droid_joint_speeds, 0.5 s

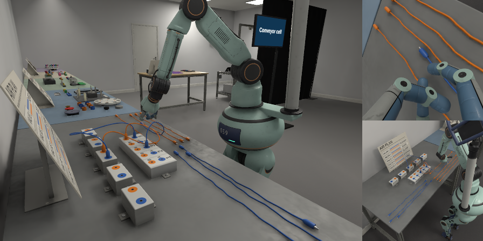R joints 22 34 122 -94 34 -27, 371 -322 63, 4 -66 -75, -6 75 -66, 26, tips 0 29 102, 15 8 146, -15 9 147. Torso joints 286. Base. Camera 826 714 390, -53 -79 -30, -83 55 1

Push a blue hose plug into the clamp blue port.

[0.10, 0.11, -0.13, 0.03, -0.02, -0.04, 0.82, 0.000, 0.000, 0.000, 0.000, 0.000, 0.000, 0.000, 0.000, 0.000, 0.000, 0.000, 0.000, 0.000]
